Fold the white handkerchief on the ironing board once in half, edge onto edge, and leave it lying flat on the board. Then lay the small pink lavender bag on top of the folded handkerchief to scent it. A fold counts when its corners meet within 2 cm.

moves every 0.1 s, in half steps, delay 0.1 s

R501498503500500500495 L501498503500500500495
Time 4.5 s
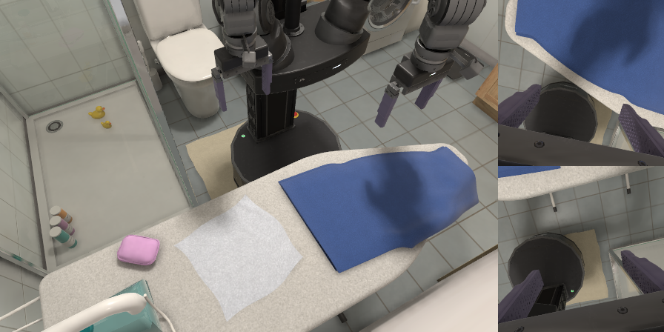C556 R491649398500600500410500456110e483559479 L584649381500600500410500456110e587574465

R495500491498504499500 L487502499497506501500
R487506475496510500488 L467506490490516502488
R480510461494514499500 L453508483485524504500
R478510455494516499493 L447510481484528506493
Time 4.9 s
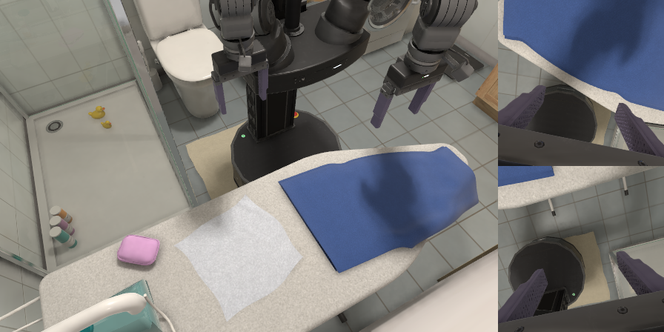C556 R489650392500600498408500462098e482559475 L578650379498600494406496466098e586573466

R477510453491518500500 L444510479484530506500
R477510453491518500493 L443510481482530505493
R477510453492518499500 L443510481482530505500
R477510453492518499494 L443510481484530506494
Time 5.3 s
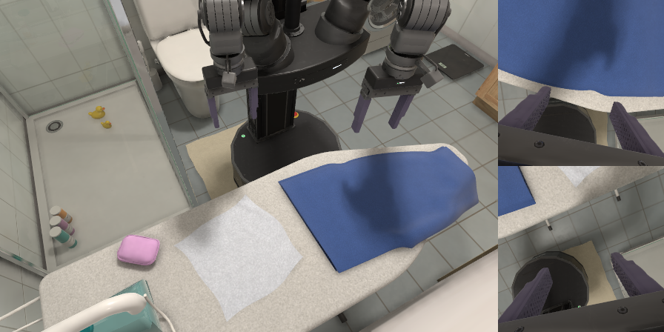C556 R484653381500600492403498475084e480559467 L565653373491598483401490489084e585572467

R477510453491518500500 L443512481484530506500
R477510453491518500493 L441512480482530505493
R476510452491518500500 L441510480482530505500
R476510452491518500494 L443508481484530506493
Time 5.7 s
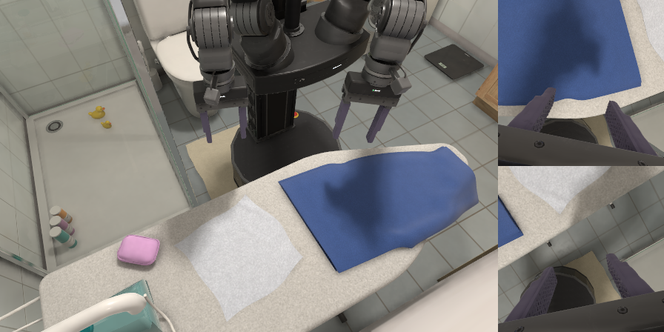C556 R478656370499599487401498489071e477561459 L552656368483595474402486514071e585573466

R477510453491518500500 L443510481484530506500
R477510453492518499493 L442510483482530505494
R477510453492518499500 L442510483482530505500
R477510453491518500493 L440508482483530508493
